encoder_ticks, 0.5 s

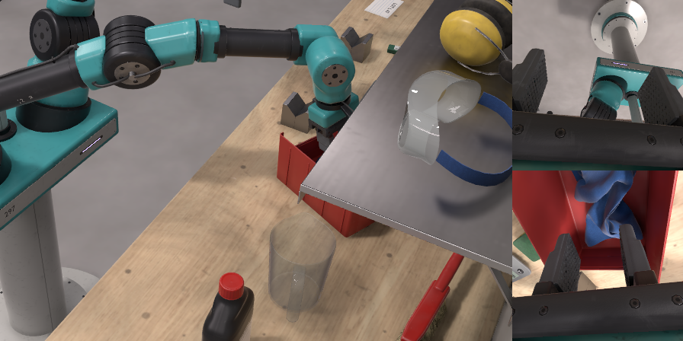R joints -36 70 36 -18 75 60, 765 180 1050, 18 10 -98, -35 -92 -15, 42. L joints -17 3 102 -19 81 21, 463 295 1245, 0 0 -100, 0 -100 0, 94. Camera 1182 -1030 2061, -33 67 -66, 86 50 8
1643,2841,2457,1840,2901,2730,42,1856,2087,3209,1828,2971,2287,94

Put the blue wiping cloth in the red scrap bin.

1617,2698,2624,1838,2884,2763,94,1856,2087,3209,1828,2971,2287,94
